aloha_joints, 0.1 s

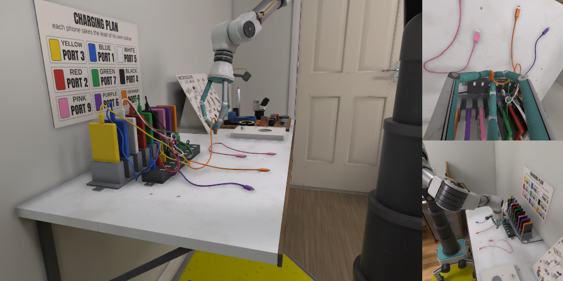R joints 83 63 -123 115 72 -42 -15, 469 -261 109, 7 25 -97, 31 91 26, 1, tips 0 -12 198, 3 3 198, -3 3 198. Torso joints 515. Base. Camera 214 562 286, 30 -92 -25, -95 -30 -2
[1.441, 1.101, -2.144, 2.004, 1.265, -0.731, -0.264, 0.01, 0.000, -0.012, 0.198, 0.003, 0.003, 0.198, -0.003, 0.003, 0.198, 0.515, 0.000, 0.000, 0.000]

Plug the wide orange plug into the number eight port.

[1.480, 0.987, -2.139, 1.808, 1.523, -0.748, -0.608, 0.31, 0.000, 0.020, 0.184, -0.036, -0.021, 0.172, 0.036, -0.020, 0.173, 0.513, 0.000, 0.000, 0.000]
